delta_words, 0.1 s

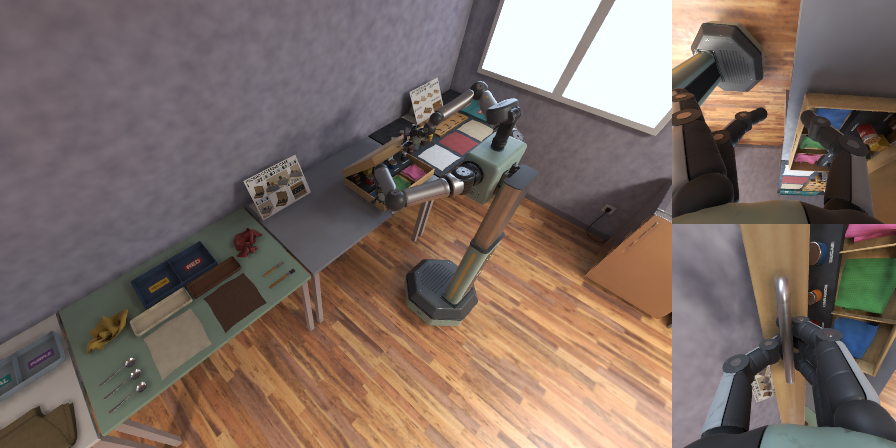R 450 1231 1767, -44 75 49, 50 66 -56, 0, tips 0 -3 143, 23 1 146, 0 8 149, -23 1 146. L 282 1385 1349, 18 97 16, -67 0 74, 39, tips 0 29 145, 23 -99 132, 0 -27 147, -23 -103 129. Base. Camera 1618, -1 76 65, 100 1 0

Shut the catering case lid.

R right 18 down 14 near 19 tipright 1t500515491i500491495m500483492r500493496 L right 1 up 1 near 1 tipaway 0t500500500i500496496m500500500r500500500 B500500500
